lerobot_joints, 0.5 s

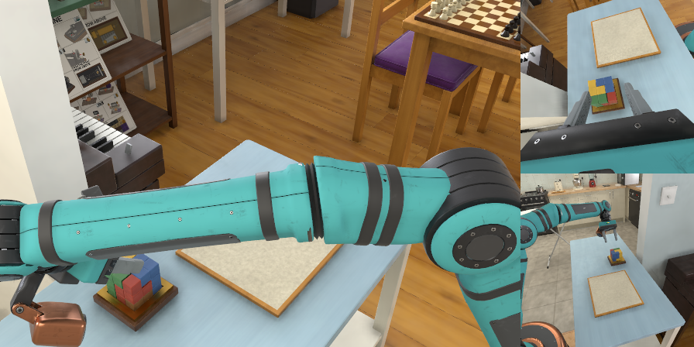R joints -35 24 75 -36 108 -55, 739 320 156, -4 -71 -71, -100 6 0, 60. Camera 240 717 808, 41 -66 -63, -84 -55 2
{"j1.pos": -34.8, "j2.pos": 24.2, "j3.pos": 75.1, "j4.pos": -35.9, "j5.pos": 108.2, "j6.pos": -54.6, "grip.pos": 55}

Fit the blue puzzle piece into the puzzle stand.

{"done": true}
